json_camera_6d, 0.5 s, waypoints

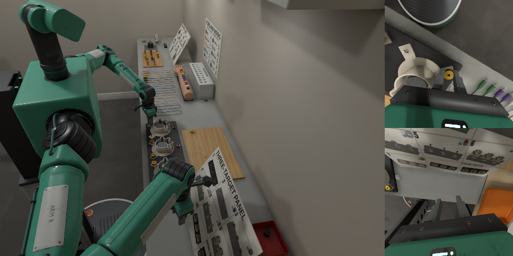R -45 286 765, -4 78 62, 48 56 -67, 36. L -257 -31 1435, -3 78 62, -51 -55 66, 22. Base. Camera 900, 3 -78 -62
{"right": {"position": [-0.045, 0.286, 0.765], "rotation": [0.877, -0.274, 0.394, 0.479, 0.562, -0.674], "gripper": 0.036}, "left": {"position": [-0.257, -0.031, 1.435], "rotation": [-0.860, 0.294, -0.418, -0.510, -0.549, 0.662], "gripper": 0.022}, "base": [0.000, 0.000, 0.000]}

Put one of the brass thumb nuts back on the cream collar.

{"right": {"position": [-0.046, 0.286, 0.765], "rotation": [0.876, -0.276, 0.395, 0.481, 0.566, -0.670], "gripper": 0.036}, "left": {"position": [-0.257, -0.032, 1.436], "rotation": [-0.939, -0.240, 0.248, 0.343, -0.575, 0.742], "gripper": 0.000}, "base": [0.000, 0.000, 0.000]}
